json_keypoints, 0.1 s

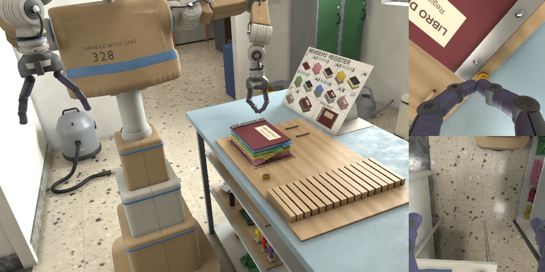R 470 -217 395, 0 0 -100, 0 100 0, 126, tips 0 -74 146, 0 74 147. L 169 490 119, 0 0 -100, -74 -68 0, 0, tips 0 6 146, 0 -6 146. Base. Camera 1310 -108 679, -85 26 -46, 34 93 -10
{"right": {"points": [470.0, -216.4, 514.6, 469.7, -289.6, 394.7, 469.8, -143.5, 394.5], "thumb": [0.0, -74.4, 146.1], "index": [0.0, 73.6, 146.7]}, "left": {"points": [169.3, 489.5, 239.4, 161.7, 483.3, 119.4, 176.4, 496.8, 119.4], "thumb": [0.0, 6.2, 145.8], "index": [0.0, -6.2, 146.1]}, "base": [0.0, 0.0, 0.000]}

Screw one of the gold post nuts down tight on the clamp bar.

{"right": {"points": [470.0, -216.2, 514.6, 469.8, -289.4, 394.7, 469.7, -143.3, 394.5]}, "left": {"points": [167.2, 492.7, 240.8, 143.9, 488.7, 120.8, 186.2, 508.0, 121.0], "thumb": [0.0, 24.0, 145.8], "index": [0.0, -23.3, 146.5]}}
